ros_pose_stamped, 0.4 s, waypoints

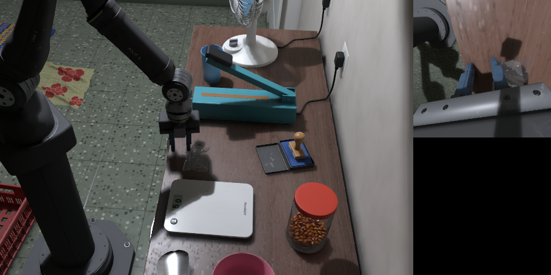R 360 311 833, 0 0 -100, 60 80 0, 33. Camera 1104 -221 1759, -55 46 -70, 64 77 0
pose: {position: {x: 0.3599, y: 0.3109, z: 0.8329}, orientation: {x: 0.318, y: 0.948, z: 0.000, w: 0.003}}
gripper: {position: 0.0334}

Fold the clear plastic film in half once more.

pose: {position: {x: 0.3623, y: 0.3156, z: 0.8298}, orientation: {x: 0.317, y: 0.948, z: -0.003, w: 0.002}}
gripper: {position: 0.0442}
